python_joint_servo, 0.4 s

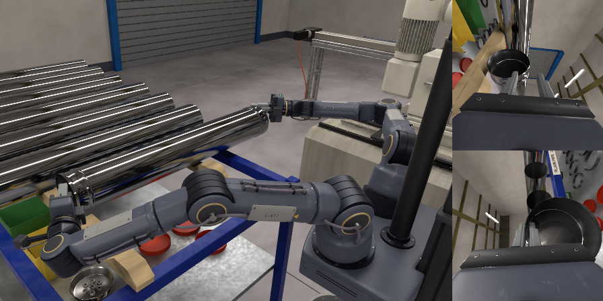R joints 57 73 72 78 16 27 -17, 683 -226 922, 70 72 0, 0 0 -100, 8. L joints 56 60 0 36 82 80 -22, 600 621 922, 90 -44 0, 0 0 100, 40. Torso joints 415. Camera -215 925 1469, 60 -66 -46, -73 -68 4
right.servo_j([1.000, 1.281, 1.252, 1.370, 0.286, 0.474, -0.296])
right.gripper.move(0.008)
left.servo_j([0.975, 1.049, -0.005, 0.621, 1.436, 1.397, -0.390])
left.gripper.move(0.040)
torso.move(0.415)

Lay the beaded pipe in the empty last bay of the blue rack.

right.servo_j([1.005, 1.287, 1.259, 1.376, 0.287, 0.458, -0.305])
right.gripper.move(0.000)
left.servo_j([0.842, 1.179, 0.001, 0.400, 1.412, 1.273, -0.278])
